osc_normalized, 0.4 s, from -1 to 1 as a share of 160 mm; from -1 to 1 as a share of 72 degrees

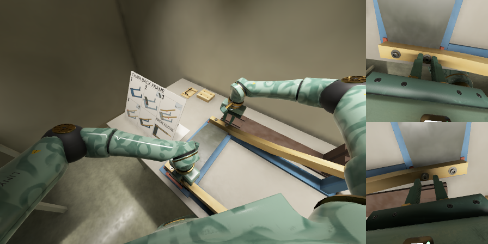R 514 -376 93, 1 -1 -100, 79 61 0, 28. L 289 -64 70, 0 -1 -100, -86 -52 0, 19. Base. Head -14 49. Camera 130 -20 605, 64 -16 -75, -25 -97 0

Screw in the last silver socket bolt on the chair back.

[-0.023, -0.012, -0.043, 0.004, 0.010, 0.251, 0.52, 0.004, -0.001, 0.000, 0.000, 0.003, 0.485, 0.65, 0.000, 0.000, 0.000, 0.000, 0.000]
